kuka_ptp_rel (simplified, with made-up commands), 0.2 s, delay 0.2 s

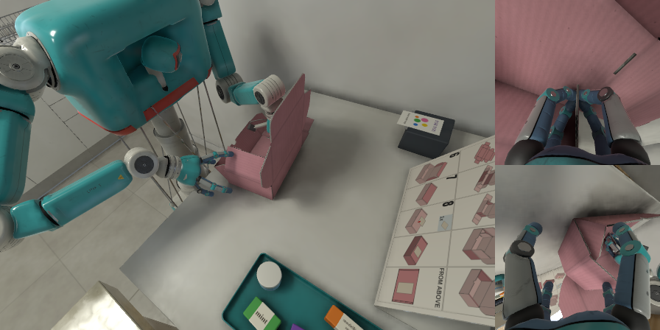R joints 34 55 -66 131 24 -42 24, 364 -98 81, 45 63 -63, 19 62 76, 126, tips 0 -70 123, 70 0 123, 0 72 123, -70 0 123. L joints 19 -6 -15 101 -11 -110 10, 433 153 21, 20 9 -98, -97 14 -18, 2, tips 0 8 120, 7 0 120, 0 -8 119, -9 0 120. Torso joints 502. Base. Camera 720 -349 605, -45 47 -76, 80 59 -11

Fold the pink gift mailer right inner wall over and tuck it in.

L: PTP_REL {A1 0.11, A2 0.01, A3 0.08, A4 -0.34, A5 0.05, A6 0.24, A7 0.02}
L: GRIP(0.0)
